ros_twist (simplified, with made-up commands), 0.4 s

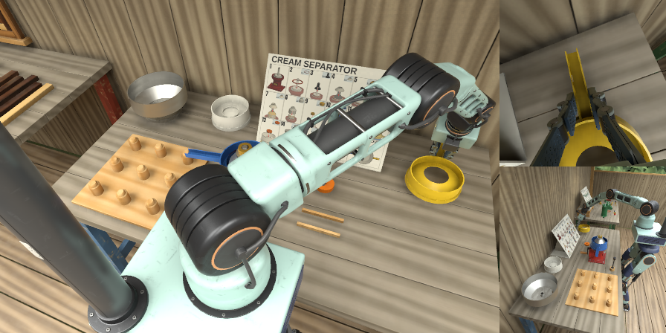R 693 -368 48, 38 -4 -92, -10 -100 0, 22. Base. Camera -175 -155 815, 61 30 -73, 37 -92 -7

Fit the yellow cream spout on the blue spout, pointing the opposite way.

twist: {linear: {x: -0.008, y: 0.000, z: 0.233}, angular: {x: 0.00, y: 0.00, z: 0.00}}
gripper: {position: 0.010}
cmd_vel: {linear: {x: 0.000, y: 0.000}, angular: {z: 0.000}}
